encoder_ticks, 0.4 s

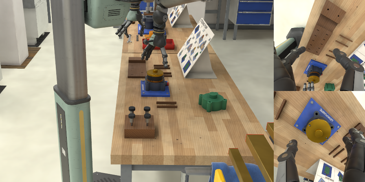R joints 87 13 -109 116 -71 -9 87, 355 -12 165, -4 3 -100, -24 97 4, 118, tips 0 -68 148, 23 78 145, 0 68 149, -23 80 144. L joints 107 63 -124 123 -70 -3 -41, 416 322 218, 0 0 -100, 99 -15 0, 69, tips 0 44 145, 23 -102 129, 0 -42 147, -23 -102 129. Torso joints 922. Base. Camera -657 -1524 806, 47 78 -41, 86 -51 1
3043,2202,805,3371,1244,1942,3041,118,0,-68,148,23,78,145,0,68,149,-23,80,144,3270,2761,643,3446,1247,2014,1581,69,0,44,145,23,-102,129,0,-42,147,-23,-102,129,922,0,0,2048

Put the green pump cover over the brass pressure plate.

3044,2206,805,3372,1244,1943,3042,126,0,-76,145,23,74,147,0,74,147,-23,75,146,3270,2761,643,3446,1247,2014,1582,70,0,44,145,23,-102,129,0,-43,147,-23,-102,128,922,0,0,2048
